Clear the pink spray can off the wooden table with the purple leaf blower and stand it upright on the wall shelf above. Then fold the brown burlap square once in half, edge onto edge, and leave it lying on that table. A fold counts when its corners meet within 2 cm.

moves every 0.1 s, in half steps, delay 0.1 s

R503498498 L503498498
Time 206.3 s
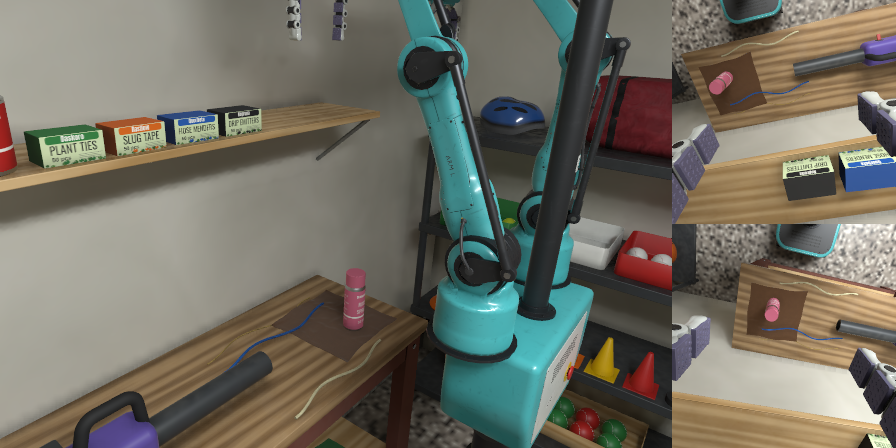C522 R560516565500600500437500422116e630511522 L490511512500600500437500422116e542518475

R497514500503504500500 L501506494500504500500
R490538503506510501500 L498524491500508500500
R479568506511518502500 L495544484500514500500
R473592508515524504500 L495564476501520502500
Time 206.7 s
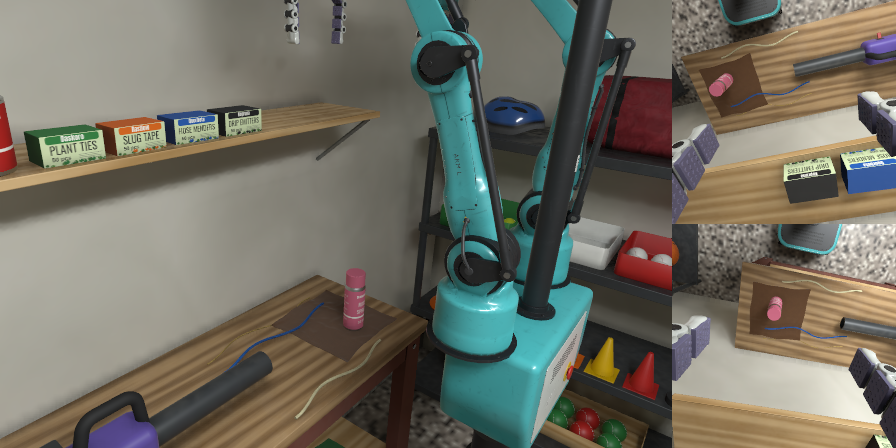C522 R558522566500600503433502426116e634512520 L489515511501600500434500425116e552514468

R466608508518528504500 L491574472501524502500
R463614510518530504500 L488582471501526502500
R461616512518530504500 L485584474500526500500
R461616512518530504500 L485586474500526500500
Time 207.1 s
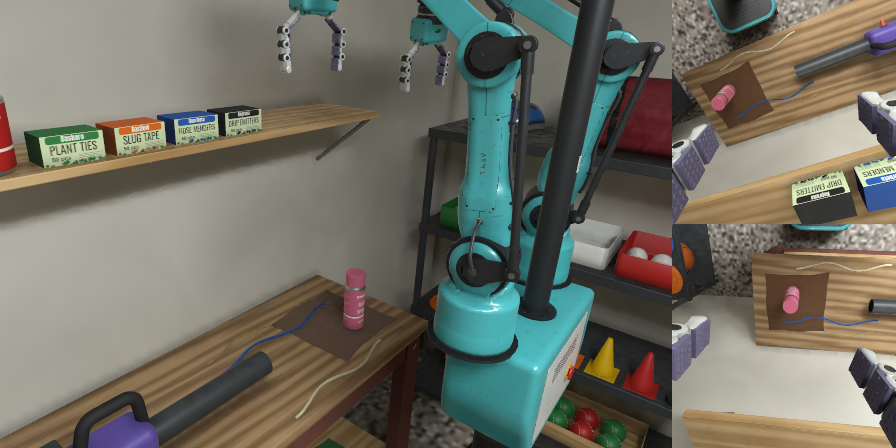C522 R551543568500599514421508440116e642513517 L487529507500600500423500436116e566512458

R463616510520530503500 L487586472498526501500
R466614511520530503500 L488584471498526501500
R466614511518530504500 L488584471498526501500
R464614509518530504500 L488584471500526500500
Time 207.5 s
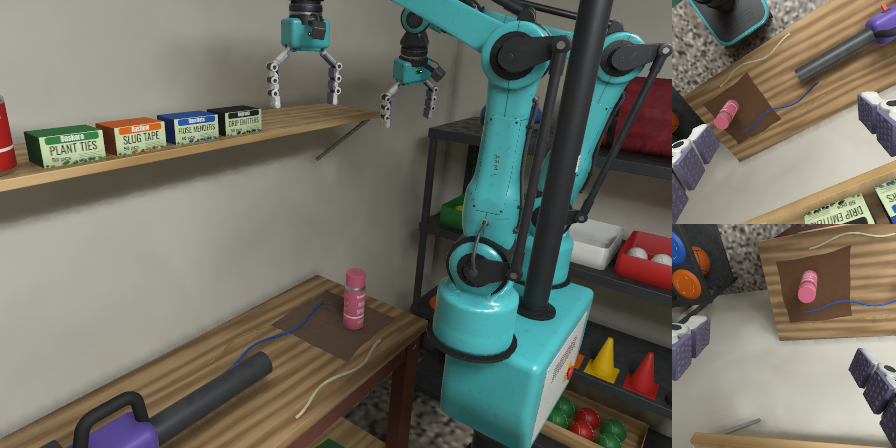C522 R544564570502597526411514457116e643513518 L484545502500600500414500449116e573511454

R463614510518530504500 L487586472500526500500
R463614510518530504500 L487586472500526500500
R463616510517530502500 L487584472500526500500
R464616512517530502500 L487584472500528500500
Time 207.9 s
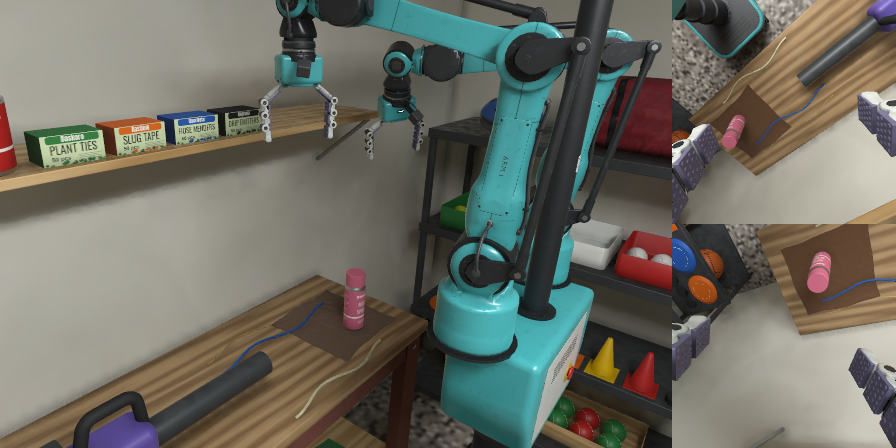C522 R537586572506593536404516476116e636512522 L481561497501600500407501464116e577512452

R466614511518530504500 L487584472498528501500
R464614512518530504500 L488586471498526501500
R464614509518530504500 L488584471498526501500
R463614510517530502500 L488584471500526500500
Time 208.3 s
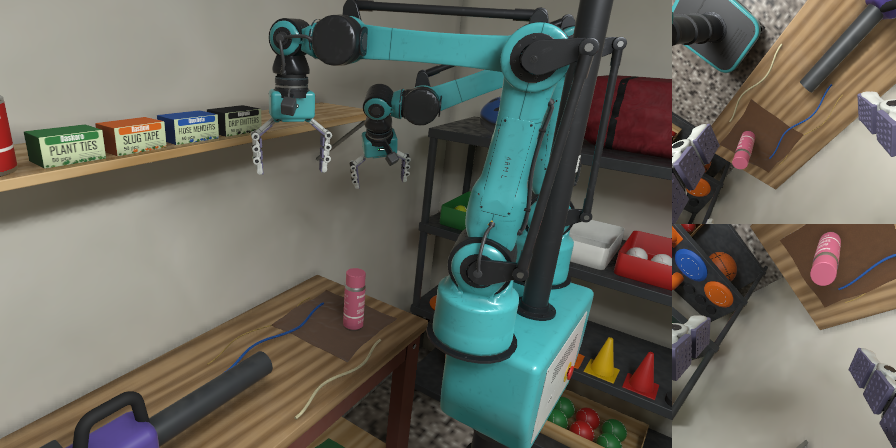C522 R530607575513589544401516497116e618512526 L478577492500600500402500481116e578512452

R464614509517530502500 L487584472500526500500
R463616510517530502500 L487586472500526500500
R463616510518530504500 L488586474500526500500
R466616511518530504500 L488584474498526501500
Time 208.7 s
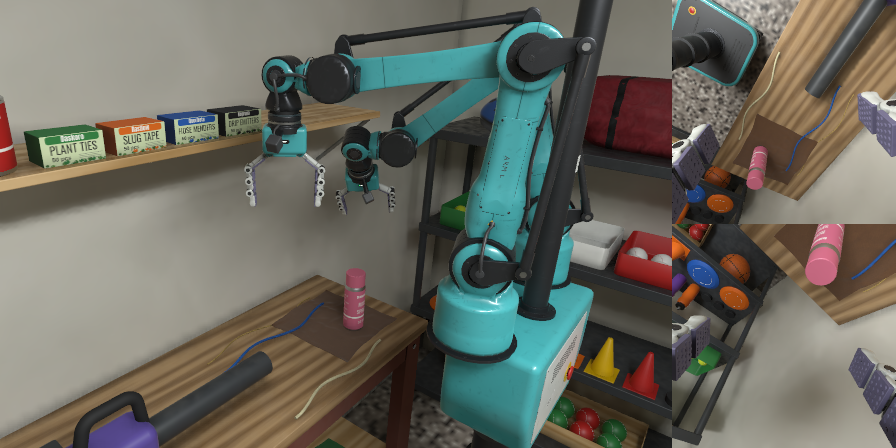C522 R523628577521583551402513517116e593518530 L475593487501600500400501497116e575511453

R466614511518530504500 L490584473498526501500
R466614511517530502500 L490584473500526503500
R466614511517532502500 L490584473500528500500
R466616511515532504500 L488584474500528500500
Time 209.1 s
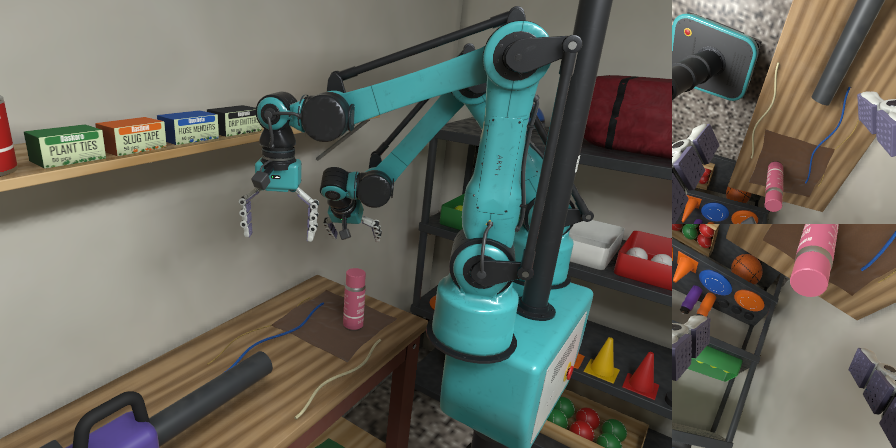C522 R517649579529577556407509537116e569532533 L473609483500600500401500514116e569511455

R466614511515530504500 L489578476500526500500
R466610511515528504500 L490572477500522500500
R472594509515524504500 L493558480498518501500
R479574506512520503500 L496544485498514501500
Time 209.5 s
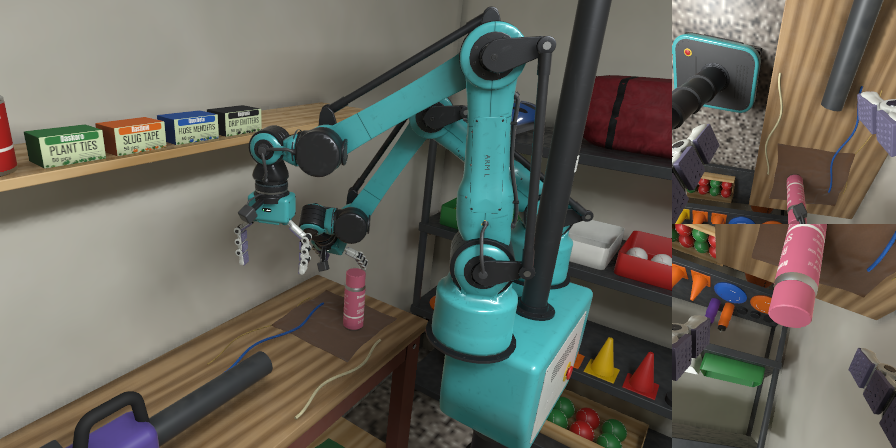C522 R510670581538572557416502553116e552552535 L470623478500600500404500528116e561512457

R488546504507512502500 L498526491498510501500
R497522502503506500500 L502512496
L504500499
hold
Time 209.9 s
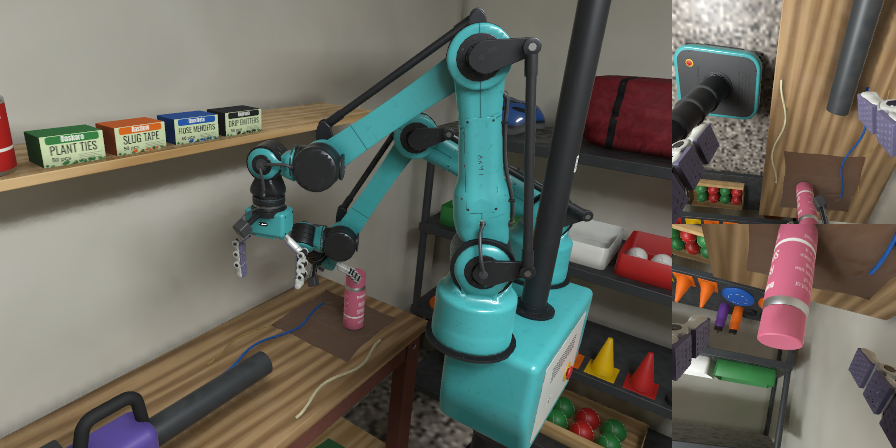C522 R508676581541570558419500558116e548560535 L469627477500600500405500532116e558512458

hold
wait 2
R503496500
R506494501 L506494501
hold
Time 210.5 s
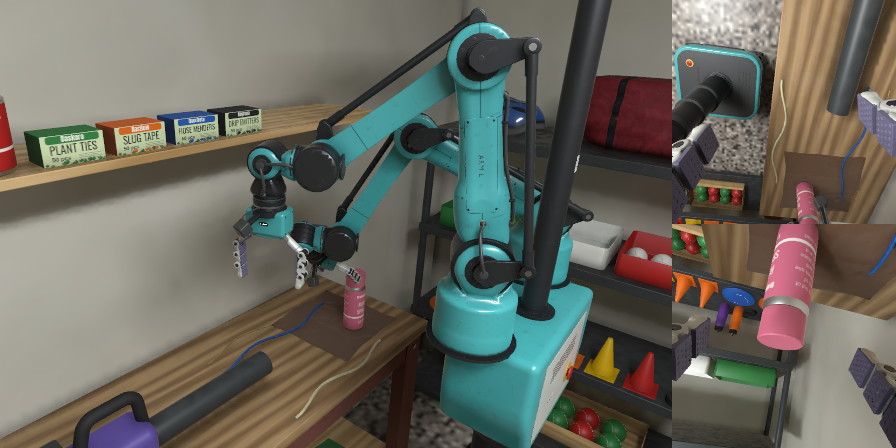C522 R508676581541570558419500558116e548560535 L469627477500600500405500532116e558512458

hold
R503496500
hold
hold
R510514513
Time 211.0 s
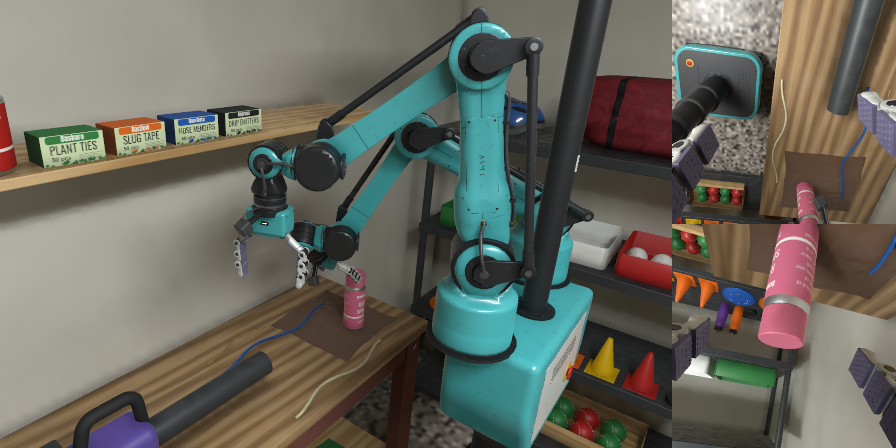C522 R508676581541570558419500558116e548559535 L470627477500600500405500532116e558512458

R519534528
R525554544
R530562550
R533562550
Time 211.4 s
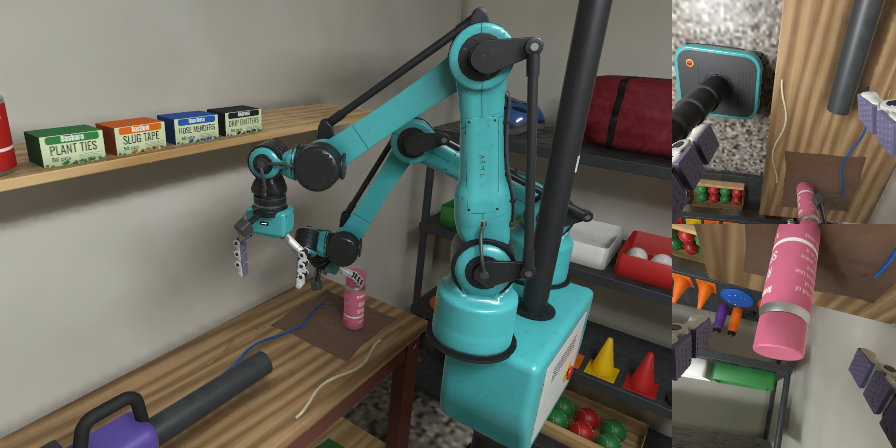C522 R512684588541570558419500558116e546565539 L470627477500600500405500532116e558512458

R532556546
R531550542500500503500
R529546538
R529540536 L504496499
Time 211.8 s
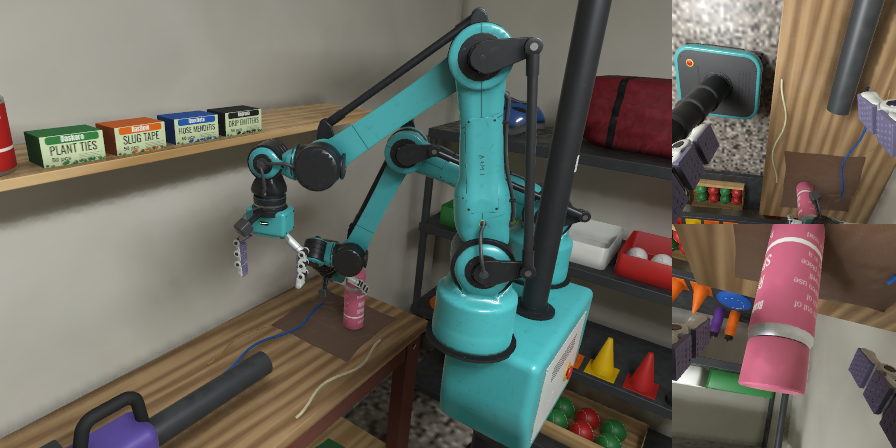C522 R517694595541571558419500558116e545572545 L470627477500600500405500532116e558512458

R524534529
R517520520
hold
hold
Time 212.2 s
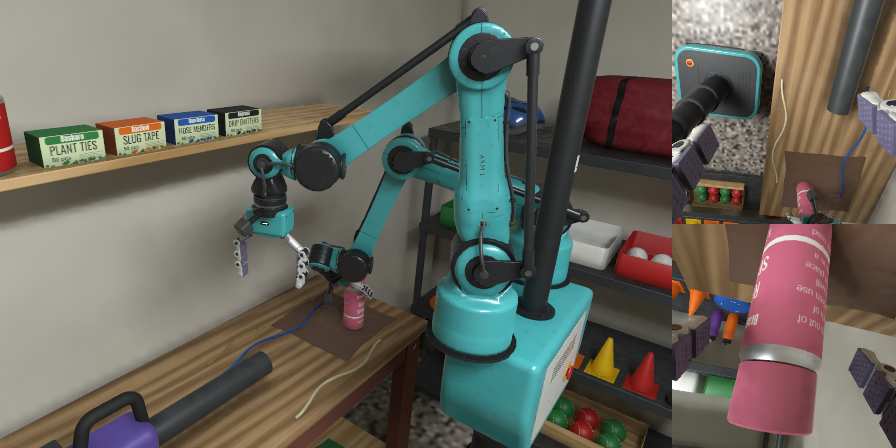C522 R520699599541571558419500558116e544576548 L470627477500600500405500532116e558512458

hold
R503496500500500500460
R503498500500500500460
R503498500500500500460
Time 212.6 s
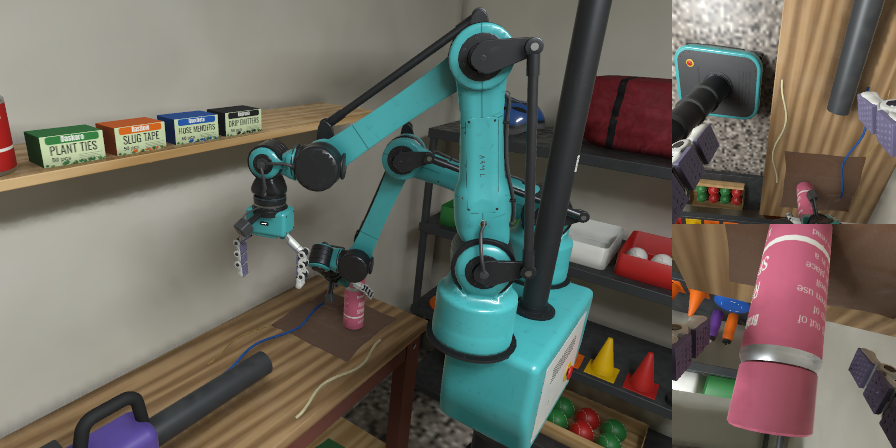C522 R520699599541571558419500558112e544576548 L470627477500600500405500532116e558512458

R503498500500500500460
R503496500500500500460
R503496500500500500460
R503496500500500500460
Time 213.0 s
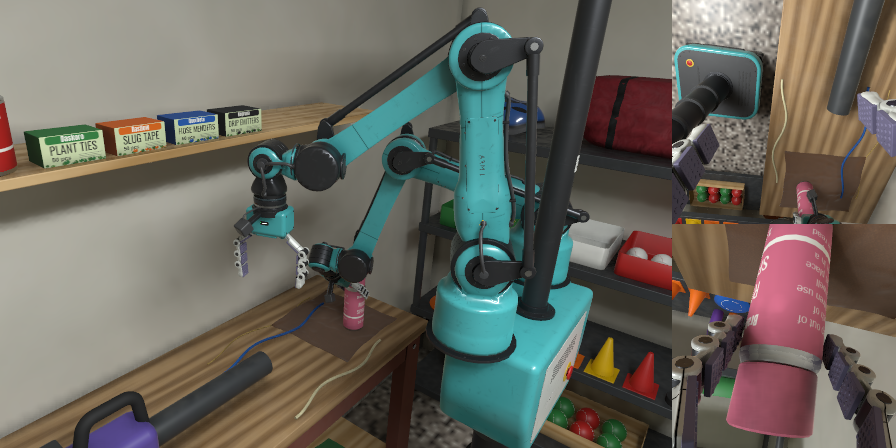C522 R520699599541571558419500558063e544576548 L470627477500600500405500532116e558512458

R503498500500502500490
R503492500500502500490
R503468500500500500490
R503438500
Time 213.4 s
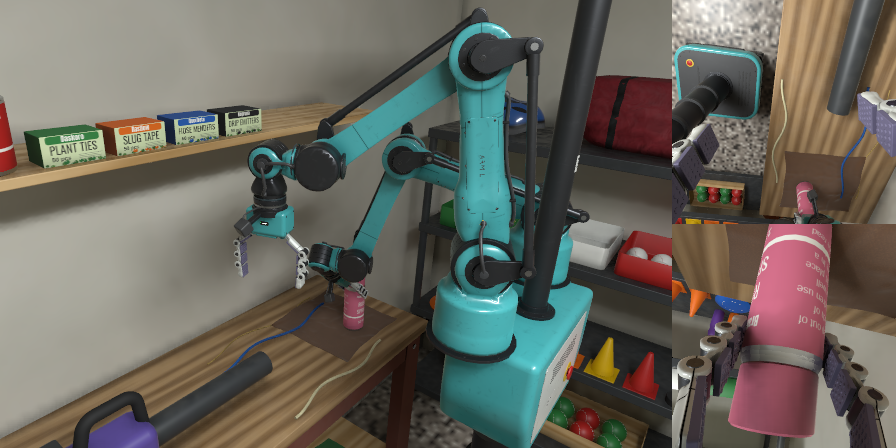C522 R520698600541571557419500559063e545575548 L470627477500600500405500532116e558512458

R504406499
R504388499
R506384501500492500500
R505386504500484500500
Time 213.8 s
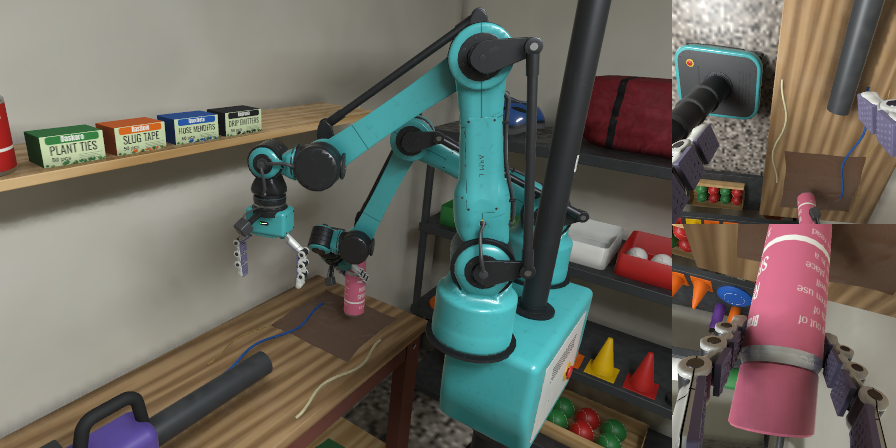C522 R520680599540571557418500557063e551559546 L470627477500600500405500532116e558512458

R505382504502474499500
R505374504503468500500
R506368505503464500500
R506364505503464500500
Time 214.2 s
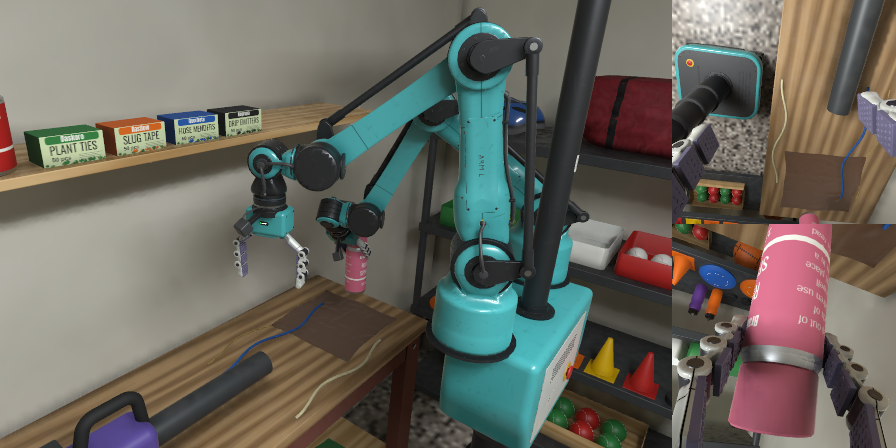C522 R520659600529571564409500542063e563541542 L470627477500600500405500532116e558512458

R506364505502466499500
R506364505502466499500
R506364505502466499500
R508362507503466500500
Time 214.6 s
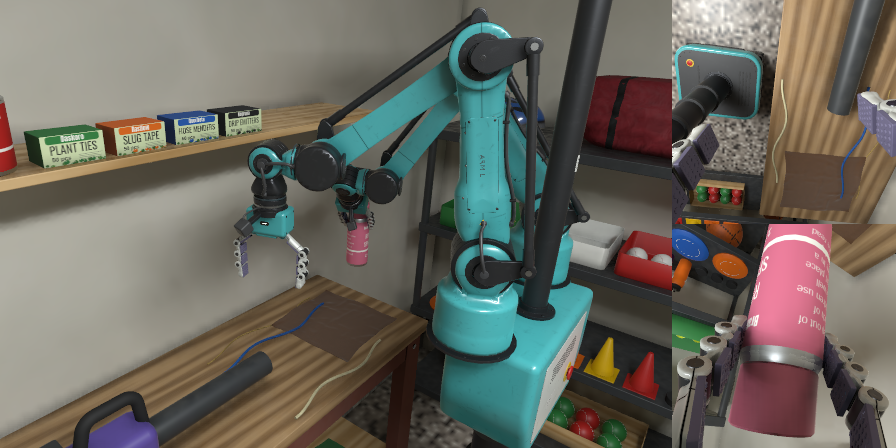C522 R520635601515572568402500522063e583524537 L470627477500600500405500532116e558512458

R508362507503466500500
R508364507503466500500
R506364505503466500500
R506364505503466500500
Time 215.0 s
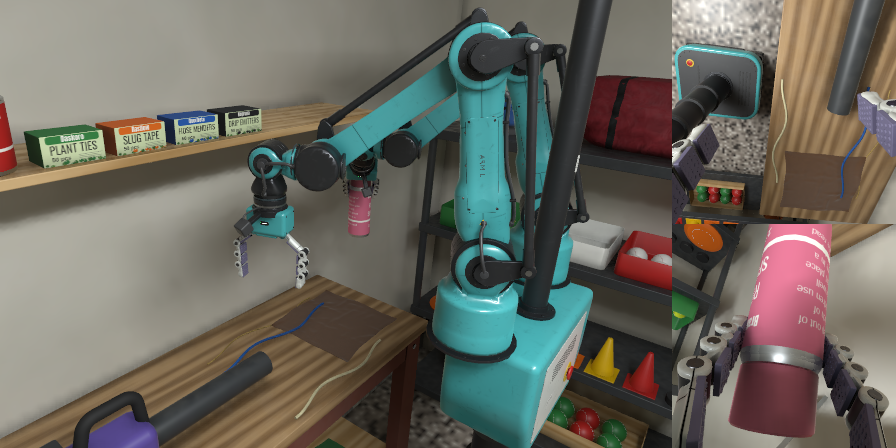C522 R521611602500572570400500501063e606514531 L470627477500600500405500532116e558512458

R505364504503466500500
R506364505504466502500
R506364505504466502500
R506362505503466500500
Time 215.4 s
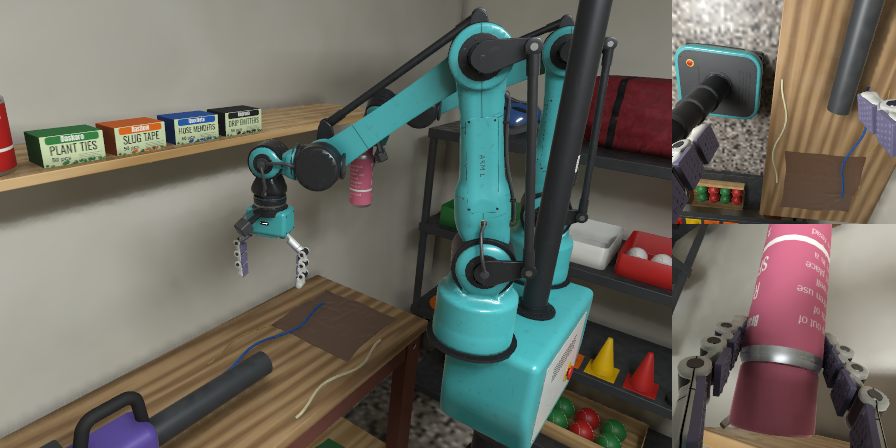C522 R521588603485571568402499479063e626511524 L470627477500600500405500532116e558512458

R505362504503466500500
R505364504503466500500
R505364504504466502500
R507364502503468500500
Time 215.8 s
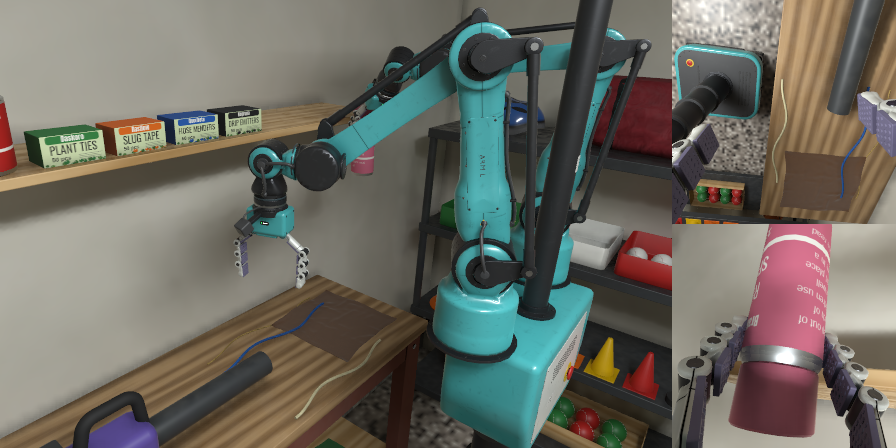C522 R521564604471572564409500459063e638512519 L470627477500600500405500532116e558512458

R508362504503468500500
R507364502503468500500
R505366504502466503500
R505374504502468503500
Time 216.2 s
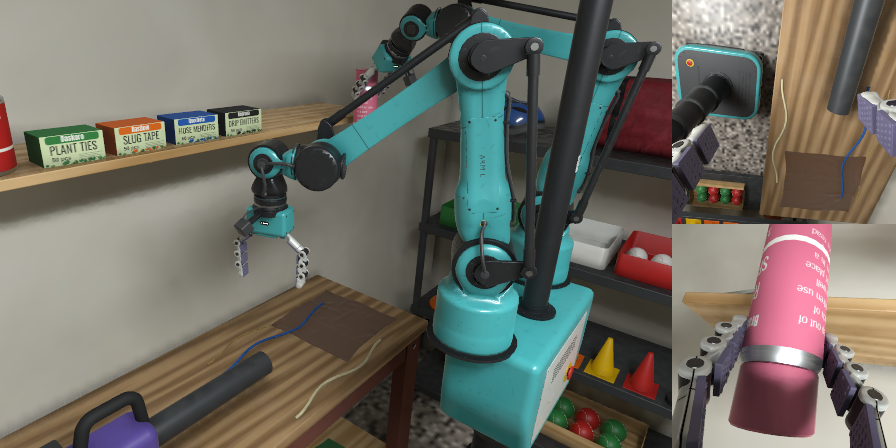C522 R522540604459572556419500441063e640513517 L470627477500600500405500532116e558512458

R505392504502474503500
R507418502503482500500
R506450501503490500500
R504476499
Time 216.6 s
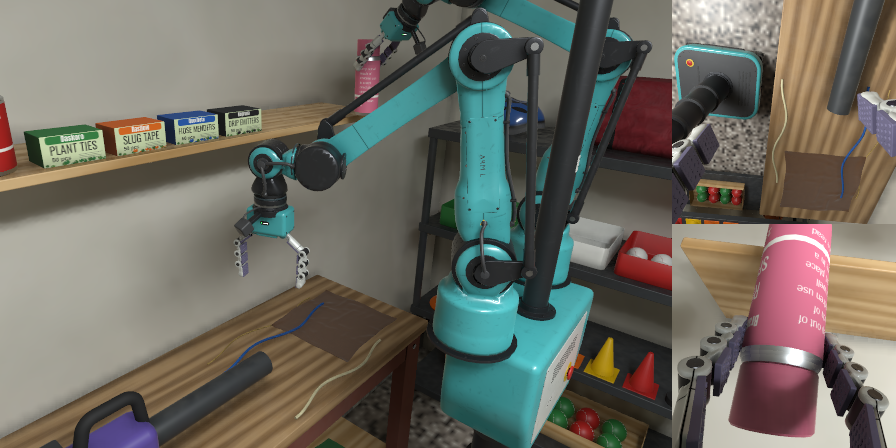C522 R522525605451571551427500431063e637512517 L470627477500600500405500532116e558512458

R503490498501498502500
hold
hold
R482496516
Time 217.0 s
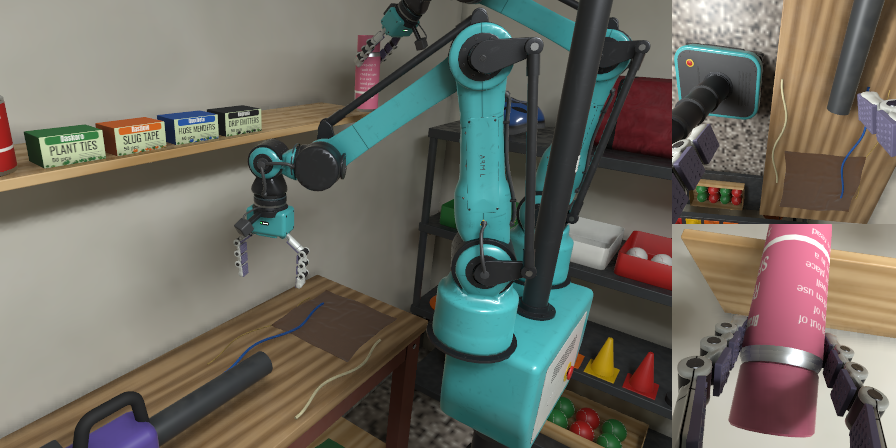C522 R522524605451571551428500430063e637512517 L470627477500600500405500532116e558512458

R458496534
R434494555
R419494566
R413492570
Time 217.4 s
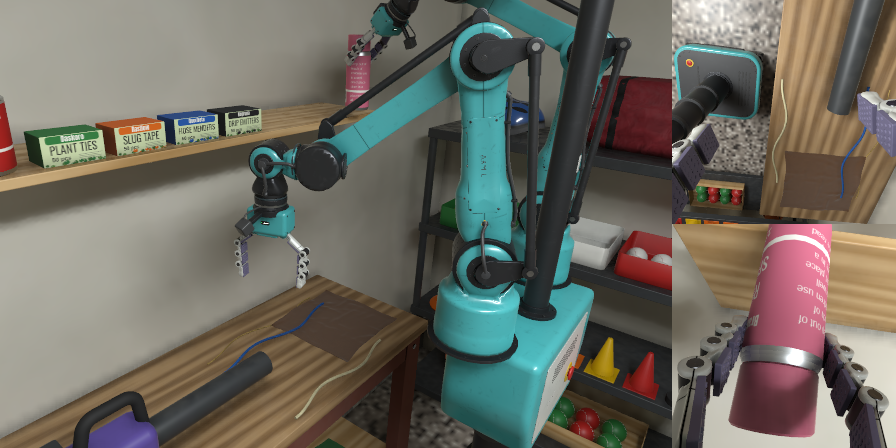C522 R512524613451571551428500431063e626511524 L470627477500600500405500532116e558512458

R413494570
R419498566
R430506557
R453522538
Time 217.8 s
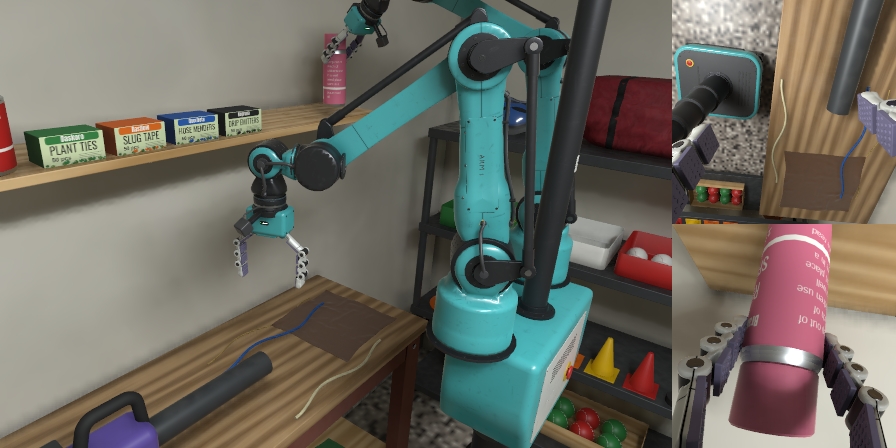C522 R496525625451571551428500431063e610514536 L470627477500600500405500532116e558512458

R479536518
R498536504
R508526497
R506512495
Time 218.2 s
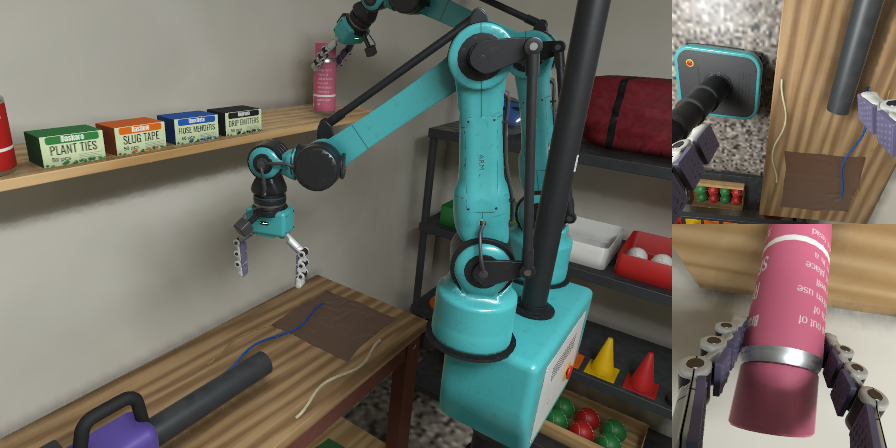C522 R493531628451570551428500430063e609514536 L470627477500600500405500532116e558512458

R503504498
hold
hold
R500504500499500498540
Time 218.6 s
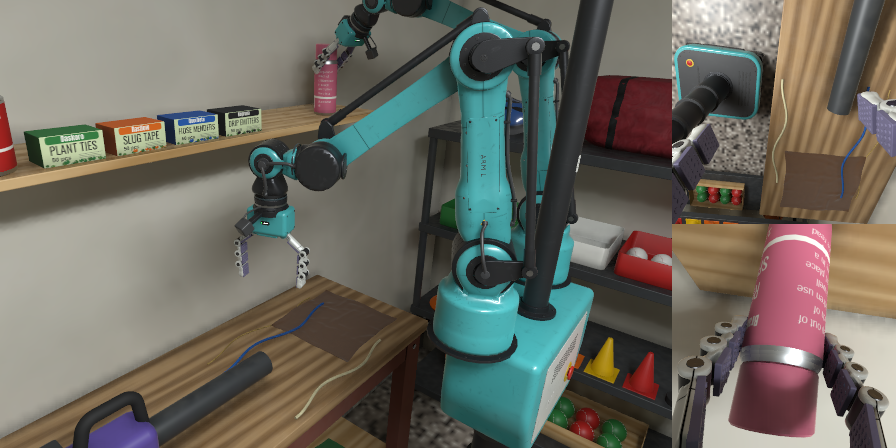C522 R493531628450570551428500431063e609514536 L470627477500600500405500532116e558512458

R502504499499500498540
R502504499499500498540
R502500499500500500540
R504496499500500500528
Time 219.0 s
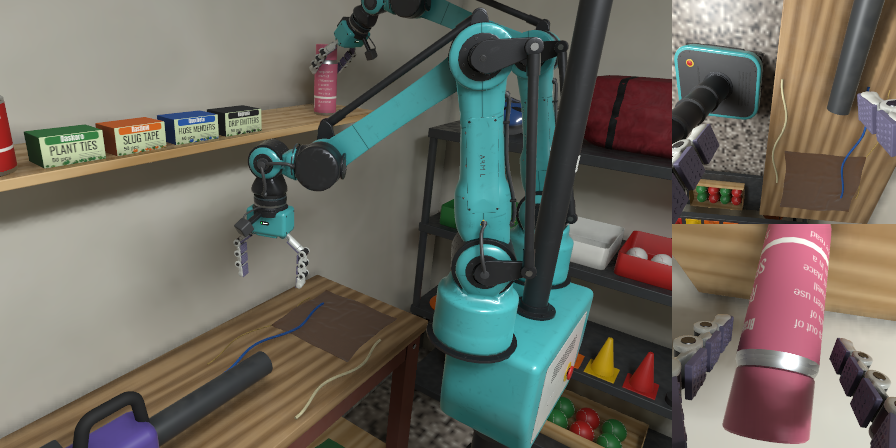C522 R493532628451571551428500431103e609514536 L470627477500600500405500532116e558512458

R506496498
hold
hold
R512496489
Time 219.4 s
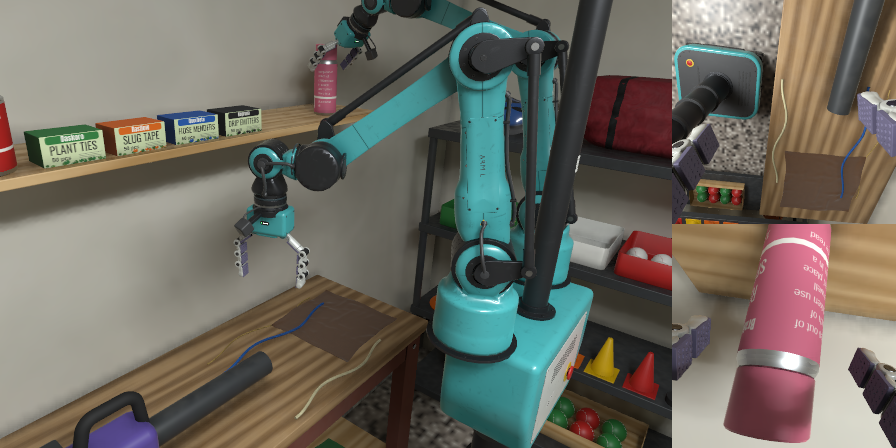C522 R493532628451570551428500431115e609514536 L470627477500600500405500532116e558512458

R530492470
R553488448
R574484429
R576486428
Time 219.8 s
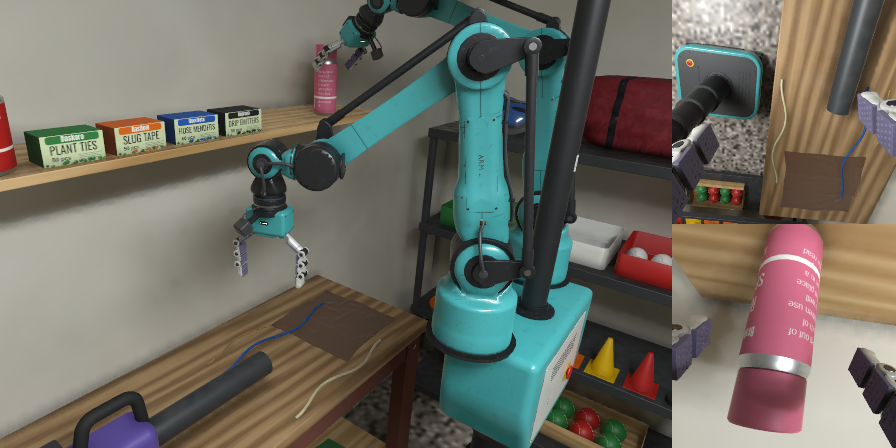C522 R500531620451570551428500431115e618512530 L470627478500600500405500532116e558512458

R563488438
R542492459
hold
hold
